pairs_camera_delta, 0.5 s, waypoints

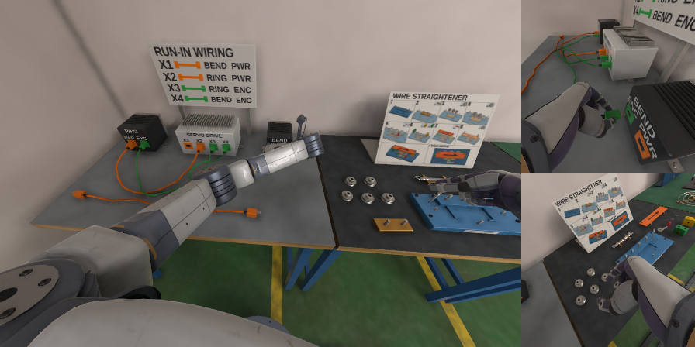R 430 27 418, -46 12 88, 86 -19 48, 23, tips 15 20 124, 15 73 125, 6 43 74, -10 40 66, -22 39 60. L 48 -81 751, -4 11 99, 100 -2 4, 3, tips 15 -35 123, 16 -61 124, 7 -45 62, -10 -43 56, -22 -41 51. Base. Head 17 46. Camera 540, 0 -70 -72

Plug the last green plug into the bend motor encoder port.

R: position x=+0 y=+0 z=+0 grip=-1 thumb thumb_x=+0 thumb_y=+0 thumb_z=+0 index index_x=+0 index_y=+0 index_z=+0 middle middle_x=+0 middle_y=+0 middle_z=+0 ring ring_x=+0 ring_y=+0 ring_z=+0 little little_x=+0 little_y=+0 little_z=+0 | L: position x=+3 y=-5 z=+5 rotation rx=-1.0 ry=+0.4 rz=-1.0 grip=-3 thumb thumb_x=+5 thumb_y=-33 thumb_z=-17 index index_x=+6 index_y=+31 index_z=-16 middle middle_x=+0 middle_y=+0 middle_z=+0 ring ring_x=+0 ring_y=+0 ring_z=+0 little little_x=+1 little_y=+1 little_z=+1 | base forward=+0 left=+0 turn_left=+0.0
